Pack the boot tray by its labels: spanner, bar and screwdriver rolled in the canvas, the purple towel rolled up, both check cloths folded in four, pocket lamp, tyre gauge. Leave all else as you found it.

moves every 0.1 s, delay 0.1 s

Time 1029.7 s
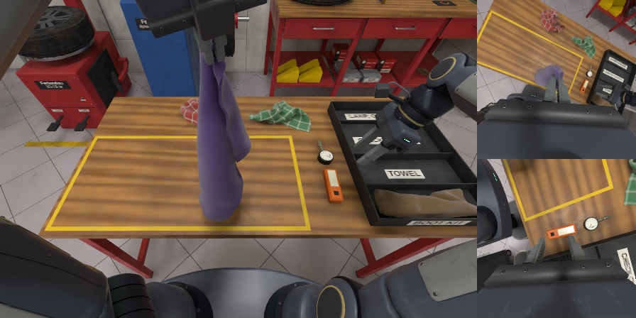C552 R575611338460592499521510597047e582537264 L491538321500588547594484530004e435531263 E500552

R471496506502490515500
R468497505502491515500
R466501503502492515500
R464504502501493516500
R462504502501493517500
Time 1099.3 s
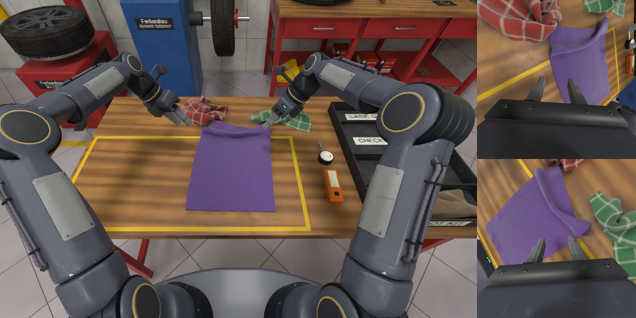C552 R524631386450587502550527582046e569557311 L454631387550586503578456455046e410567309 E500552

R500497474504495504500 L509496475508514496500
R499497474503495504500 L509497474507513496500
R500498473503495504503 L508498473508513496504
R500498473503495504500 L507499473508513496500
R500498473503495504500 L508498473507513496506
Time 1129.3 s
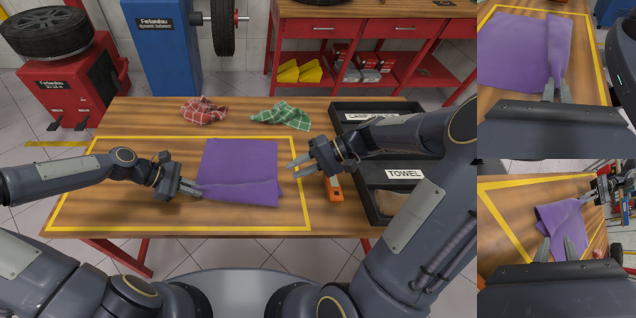C552 R537635342421561494440426531028e575543291 L471649332579561500500500400009e382572281 E500552

R500500499500500500500
R500500499
hold
R500499499500500500505
R500499499500500500504
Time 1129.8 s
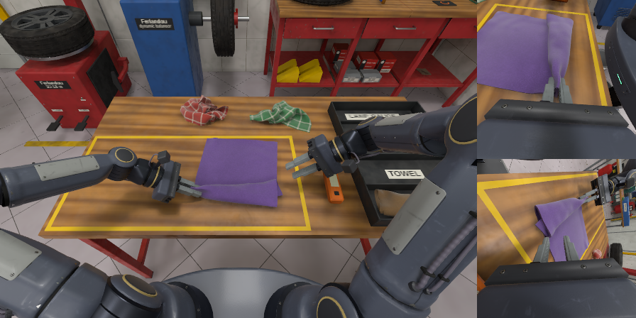C552 R537635341422562494440426530028e575543290 L470649332579561500500500400009e382571280 E500552

R500499499500500500497
hold
hold
hold
R501500499516488501508
R501500499532475502517
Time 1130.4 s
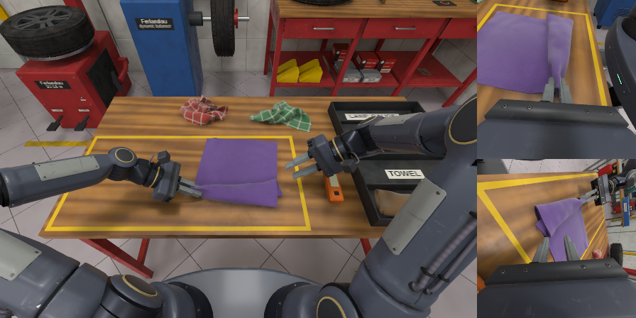C552 R537635341422562494440426530030e574543290 L470649332579561500500500400009e382571280 E500552

R501499499536471503500
R500499499537471503525
R500499499538471503500
R500499498537471503519
R500500499537471503500
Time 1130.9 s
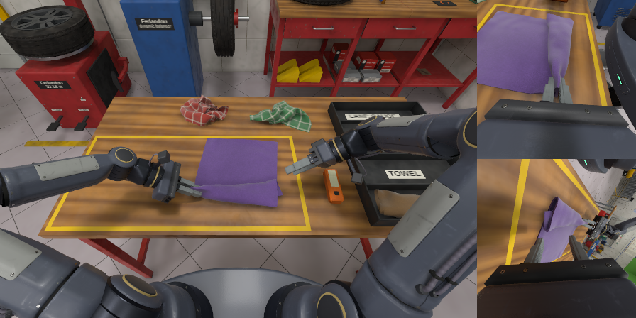C552 R537635341422562494449431449055e579544289 L470649332579561500500500400009e382571280 E500552

R500500499537471502509
R500500499537471502500
R500499499537471503508
R500500499538471503500
R501500500537471503509
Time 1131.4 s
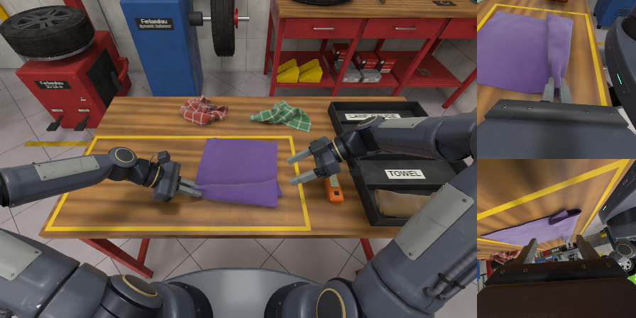C552 R537635341422562494496486401080e583545288 L470649332579561500500500400009e382571280 E500552

R501499499536471502500
R500499499534473502500
R500499499521483502500
R500500499508494501500
hold
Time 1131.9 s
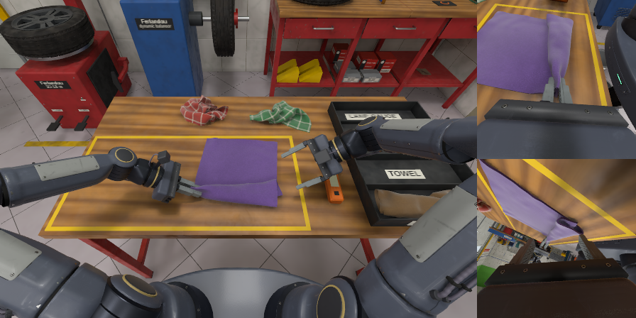C552 R537635341421562494541544420089e586546287 L470649332579561500500500400009e382571280 E500552

R500499499
R500499499502498500508
R500499499516488501500
R501500499530477502516
R501500499535472502500
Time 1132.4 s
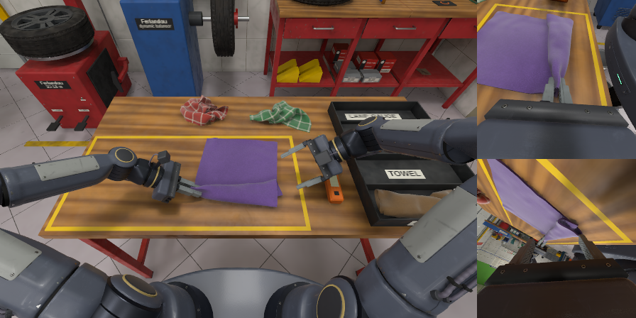C552 R536635341421562494547554430089e587546286 L470649332579561500500500400009e382571280 E500552

R500499500537471503505
R500499499537471503500
R501500499537471502500
R500500499537471502500
R500500499537471503500
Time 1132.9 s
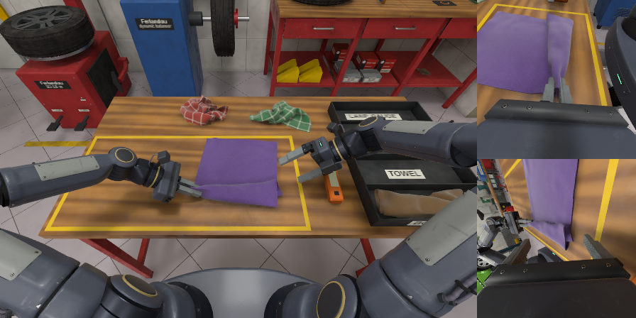C552 R537635341422562494561579510108e591548285 L470649332579561500500500400009e382571280 E500552

R500500499537471503500
R500499499537471503500
R500499499537471502500
R500500499537472502500
R501500499536472503500
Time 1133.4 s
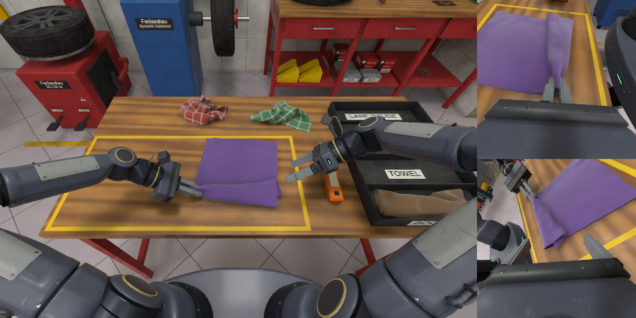C552 R537635341421562494528544585108e596551284 L470649332579562500500500400009e382572280 E500552

R501499499535473503500
R500499500522483501500
R500499499507494500500
hold
hold
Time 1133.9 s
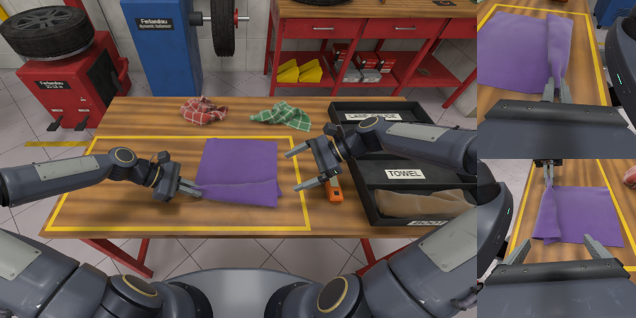C552 R537635341422562494492500600108e600553283 L470649332579562500500500400009e382571280 E500552

R496502497500502500500
R491505494500503500500
R488507492500504500500
R485508491500505500500
R485508490500505500500
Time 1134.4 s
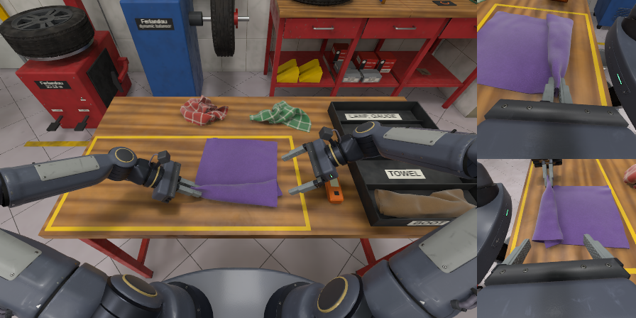C552 R534637339421562497496500600108e599553283 L470649332579562500500500400009e382571280 E500552

R484509489500505500500
R484509489500505500500
R485509490500505500500
R485511492500504500500
R486512494500502500497
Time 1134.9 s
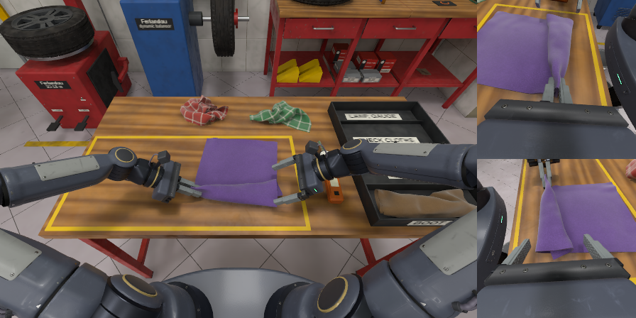C552 R525643334421562504506500600108e599552282 L470649332579562500500500400009e382571280 E500552

R488513496501501500500
R490512499501501500496
R493509500500500500506
R495505499
hold
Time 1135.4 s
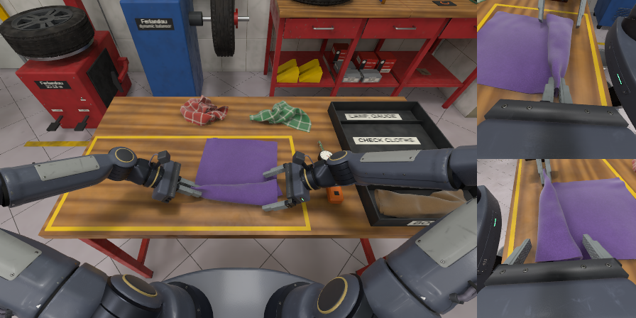C552 R519649333421561506508500600104e601557288 L470649332579562500500500400009e382572280 E500552

hold
hold
hold
R500500499
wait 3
R500499497500500500490
R500499496500500500481
R500499496
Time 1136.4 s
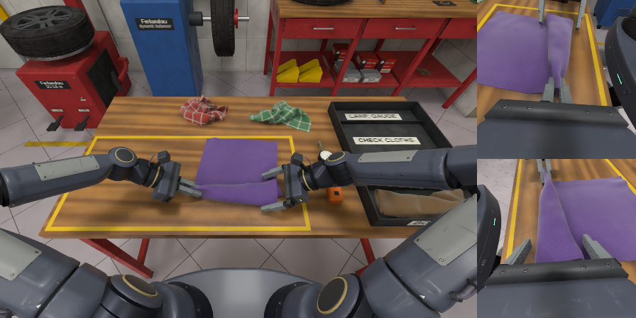C552 R518650332421562506508500600104e601557289 L470649332579561500500500400009e382572280 E500552

R500500497500500500472
R500500497
R500499497500500500475
R500499497
R500500496500500500490
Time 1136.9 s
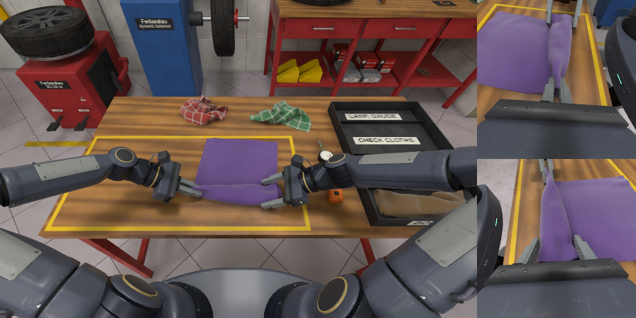C552 R518650331422562506508500600067e601557288 L470649332579561500500500400009e382572280 E500552

hold
R500499497500500500490
R500499497
R501500496500500500490
R501500496
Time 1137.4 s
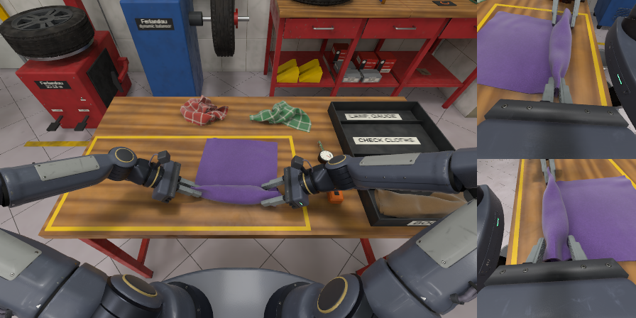C552 R518650330421562506508501600047e601557287 L470649332579561500500500400009e382572280 E500552

R500500497501500500490
R500499497501500500490
R500499496500500500490
R500499496500500500490
R500500496500500500490
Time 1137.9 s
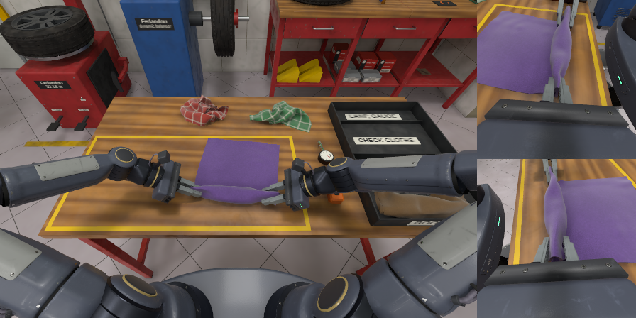C552 R518650328421562506508500600027e602557286 L470649332579561500500500400009e382572280 E500552

R500500496
R500499497500500500491
R500499497500500500491
R500500497500500500493
R500500497500500500493
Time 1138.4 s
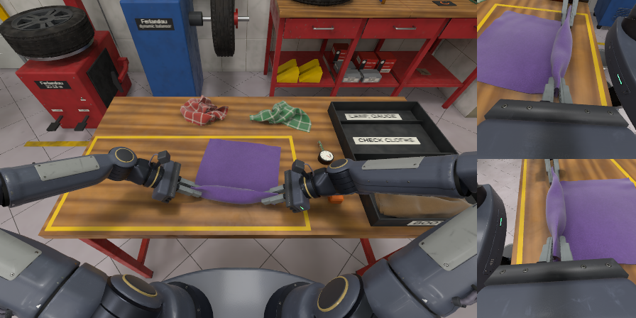C552 R518650327421561506508500600013e602556285 L470649332579561500500500400009e382572280 E500552

R500500498500500500493
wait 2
R500500499500500500494
R500500499500500500494
R500500499500500499494
hold
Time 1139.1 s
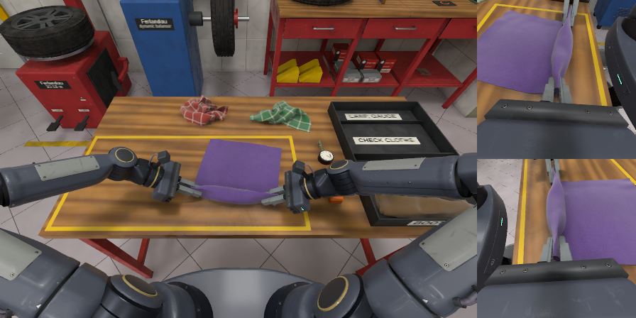C552 R518650326421561506508500600011e602556285 L470649332579561500500500400009e382572280 E500552

hold
hold
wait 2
R499492500498502503500 L499492500498499497500
R498483501496503507500 L498485500495499494500
R499480502494505509500 L498482499492498492500
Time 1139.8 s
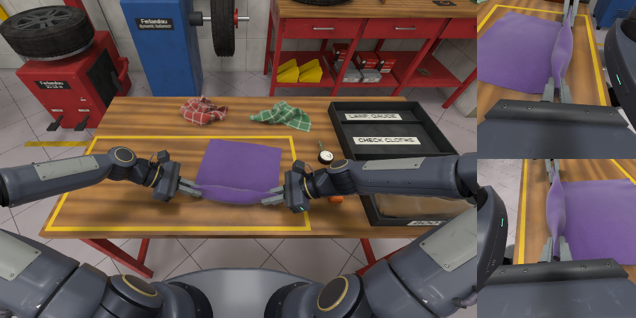C552 R517648326420560506509502600011e602556284 L470648332580560500501498400009e382572280 E500552

R501480502490507510500 L498481499489496491500
R501482501487507509500 L499484500487495493500
R501486500486507508500 L499487500485495494500
R501489500485508508500 L499489501484494495500
R501490500485508507500 L500490501484494495500
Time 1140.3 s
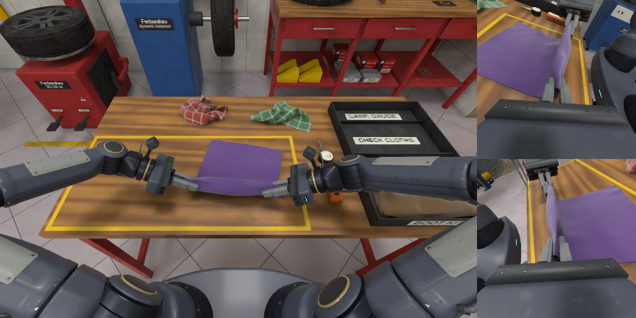C552 R517639327413549506518520596011e603555281 L469640332587549495506480402009e380573278 E500552

R502492500486508507500 L500490501484494495500
R502493500486508507500 L500491500484494496500
R502493499485508508500 L500493500484494496500
R501494500485508507500 L499495501484493495500
R501496500485508507500 L499496500484494495500
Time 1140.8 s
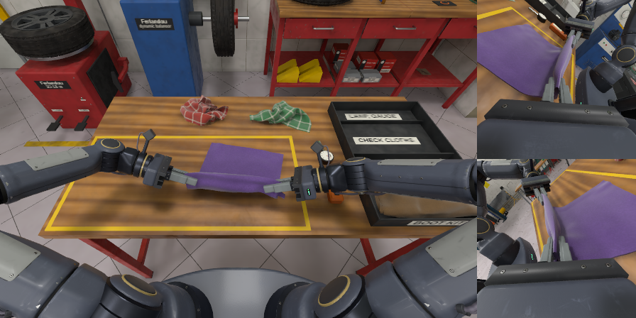C552 R518634328407537507527551581011e604555280 L470635333592538491513448416009e381573280 E500552

R501497500484507507500 L499497500485494496500
R502499500484506505500 L499498500484494498500
R502500500484506503500 L498499500483495500500
R502500499482506503500 L498500500482495501500
R502500499482505503500 L498500501482495501500
